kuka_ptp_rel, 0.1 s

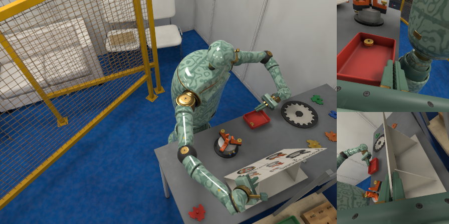R joints 101 58 -74 49 -79 119 -85, 577 -395 1115, 15 86 -48, 76 -41 -50, 3. L joints 76 60 -88 98 -60 88 -128, 383 174 901, -46 -81 -37, -87 49 2, 3. Torso joints 269. Base. Camera 536 -894 2093, -41 46 -79, 79 62 -5

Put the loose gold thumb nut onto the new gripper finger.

R: PTP_REL {A1 -0.26, A2 0.16, A3 0.03, A4 0.15, A5 0.12, A6 -0.14, A7 -0.10}
R: GRIP(0.0)
L: GRIP(0.4)
